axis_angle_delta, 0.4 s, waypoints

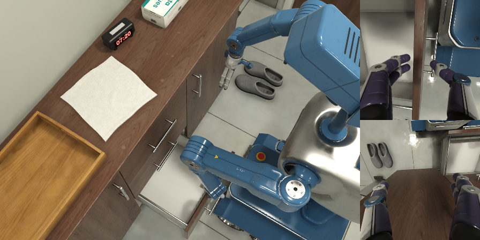R 504 -208 654, 0 -1 -100, 1 100 -1, 126, tips 0 -75 146, 12 74 147, -12 74 147. L 346 199 303, 12 -20 -97, -99 0 -12, 40, tips 0 30 145, 12 -28 147, -12 -28 147. Camera 213 629 1955, 25 -36 -90, -85 -53 -2

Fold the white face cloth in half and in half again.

right position: 0.1 0.0 9.2; index: 0.0 0.0 0.0; middle: 0.0 0.0 0.0
left position: 0.0 0.0 9.2; gripper: 4.1; thumb: 0.0 0.0 0.0; index: 0.0 0.0 0.0; middle: 0.0 0.0 0.0
